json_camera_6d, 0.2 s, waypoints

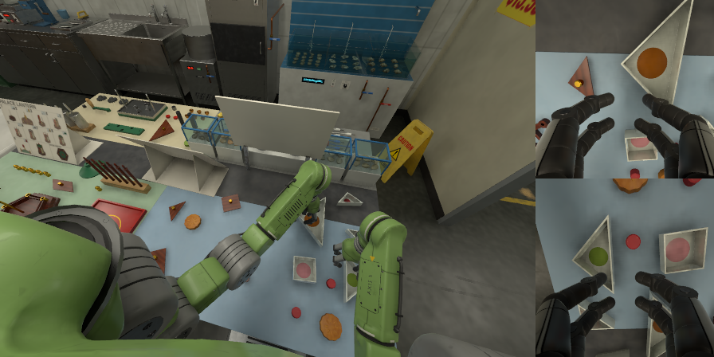R 266 278 640, 0 61 79, -97 -19 14, 35, tips 18 -30 147, 18 21 147, -18 21 147, -18 -21 147. L 130 148 740, -1 62 79, 97 20 -14, 35, tips 18 30 147, 18 -21 147, -18 -21 147, -18 21 147. Base. Camera 1650, 0 -61 -79
{"right": {"position": [0.266, 0.278, 0.640], "rotation": [-0.238, 0.769, -0.593, -0.971, -0.189, 0.144], "gripper": 0.035, "thumb": [0.018, -0.030, 0.147], "index": [0.018, 0.021, 0.147], "middle": [-0.018, 0.021, 0.147], "ring": [-0.018, -0.021, 0.147]}, "left": {"position": [0.130, 0.148, 0.740], "rotation": [0.239, -0.764, 0.600, 0.971, 0.196, -0.138], "gripper": 0.035, "thumb": [0.018, 0.030, 0.147], "index": [0.018, -0.021, 0.147], "middle": [-0.018, -0.021, 0.147], "ring": [-0.018, 0.021, 0.147]}, "base": [0.000, 0.000, 0.000]}

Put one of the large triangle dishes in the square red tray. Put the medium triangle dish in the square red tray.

{"right": {"position": [0.274, 0.293, 0.647], "rotation": [-0.238, 0.770, -0.591, -0.971, -0.188, 0.146], "gripper": 0.026, "thumb": [0.018, -0.027, 0.146], "index": [0.018, 0.015, 0.145], "middle": [-0.018, 0.015, 0.145], "ring": [-0.018, -0.015, 0.145]}, "left": {"position": [0.172, 0.147, 0.757], "rotation": [0.238, -0.771, 0.591, 0.971, 0.188, -0.146], "gripper": 0.025, "thumb": [0.018, 0.026, 0.146], "index": [0.018, -0.015, 0.145], "middle": [-0.018, -0.015, 0.145], "ring": [-0.018, 0.015, 0.145]}, "base": [0.000, 0.000, 0.000]}
